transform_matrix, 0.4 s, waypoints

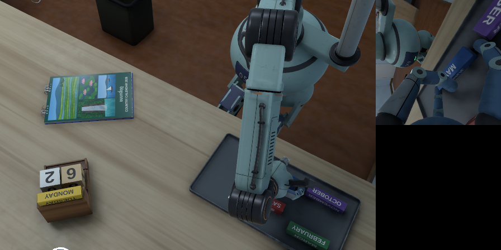R 296 285 49, -82 -9 -56, 56 6 -83, 96, tips 0 23 108, 63 36 147, -63 36 147. Base. Camera 849 446 967, -43 -39 -82, -67 75 0
matrix: -0.107 0.557 -0.823 0.296 0.994 0.056 -0.091 0.285 -0.004 -0.828 -0.560 0.049; gripper: 0.096; thumb: 0.000 0.023 0.108; index: 0.063 0.036 0.147; middle: -0.063 0.036 0.147
base: 0.000 0.000 0.000

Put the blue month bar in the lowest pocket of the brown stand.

matrix: -0.106 0.558 -0.823 0.296 0.994 0.056 -0.090 0.284 -0.004 -0.828 -0.561 0.049; gripper: 0.082; thumb: 0.000 0.023 0.107; index: 0.051 0.029 0.150; middle: -0.051 0.029 0.150
